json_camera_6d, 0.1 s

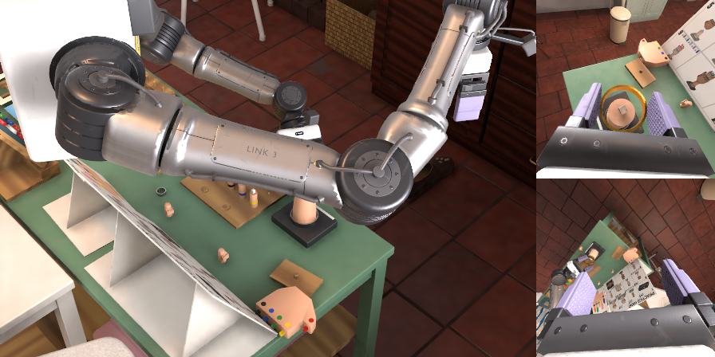R 302 -139 1275, 2 72 69, 14 69 -71, 94. L 82 -8 1724, 20 94 -26, -97 16 -15, 63. Camera 1350, -2 -72 -69
{"right": {"position": [0.302, -0.139, 1.275], "rotation": [0.989, -0.111, 0.093, 0.144, 0.685, -0.714], "gripper": 0.094}, "left": {"position": [0.082, -0.008, 1.724], "rotation": [0.100, -0.286, -0.953, -0.975, 0.164, -0.152], "gripper": 0.063}}

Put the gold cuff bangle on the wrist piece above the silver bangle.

{"right": {"position": [0.302, -0.138, 1.275], "rotation": [0.989, -0.112, 0.093, 0.145, 0.685, -0.714], "gripper": 0.094}, "left": {"position": [0.081, -0.001, 1.731], "rotation": [0.102, -0.284, -0.953, -0.974, 0.164, -0.153], "gripper": 0.053}}
